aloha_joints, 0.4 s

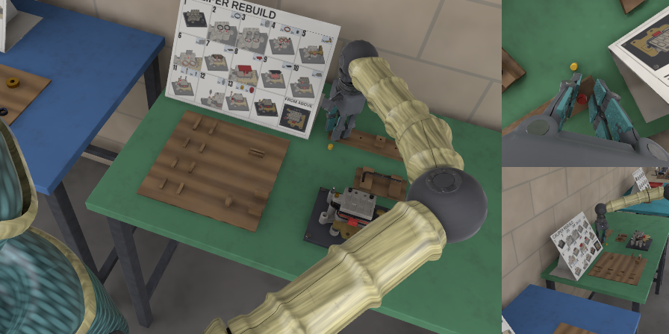R joints 107 31 62 75 109 76 -101, 910 -210 38, 0 -1 -100, 66 75 -1, 25. Torso joints 562. Base. Camera -6 -359 971, 57 24 -78, 46 -88 7
[1.860, 0.547, 1.081, 1.301, 1.902, 1.333, -1.764, 0.22, 0.562, 0.000, 0.000, 0.000]

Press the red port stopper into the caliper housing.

[1.859, 0.547, 1.081, 1.300, 1.903, 1.333, -1.765, 0.00, 0.562, 0.000, 0.000, 0.000]
